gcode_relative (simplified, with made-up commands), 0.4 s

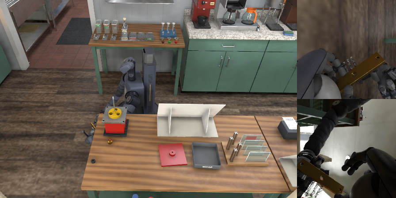R 465 22 211, 71 70 5, -52 48 71, 45, tips 15 17 124, 24 77 125, 7 76 125, -10 40 66, -21 40 59. L 463 79 171, -65 -76 0, -56 48 68, 10, tips 18 -29 107, 18 -64 108, 6 -45 63, -10 -43 56, -22 -42 51. Base. Camera 198 1784 2000, -13 -75 -65, -99 16 1

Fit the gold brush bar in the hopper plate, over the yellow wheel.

T1 G91 G1 X18.1 Y17.6 Z-0.4 A0.3 B2.2 C0.9 S44.6
T2 G91 G1 X0.0 Y0.0 Z0.0 A0.0 B0.0 C0.0 S0.0
T2 M100 (thumb) -1.4 -0.2 -0.2
